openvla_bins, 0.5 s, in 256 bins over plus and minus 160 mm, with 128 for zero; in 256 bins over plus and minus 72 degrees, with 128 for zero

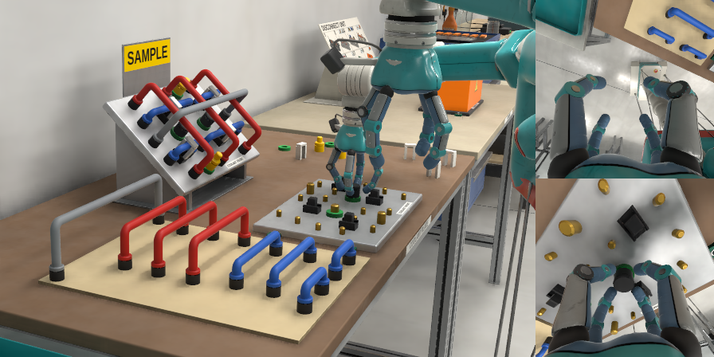R 171 15 1563, -3 96 27, 94 12 -33, 37, tips 0 -25 123, 25 0 123, 0 25 123, -26 0 123. L 159 -32 942, -3 96 28, -69 -22 69, 70, tips 0 42 123, 41 0 123, 0 -41 123, -41 0 123. Base. Camera 477, 3 -96 -27

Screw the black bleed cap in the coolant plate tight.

128 128 128 128 128 128 52 128 133 128 124 128 128 128 124 128 132 128 128 128 128 128 128 128 128 141 128 128 128 128 128 128 128 128 128 128 128 128 128 128 128
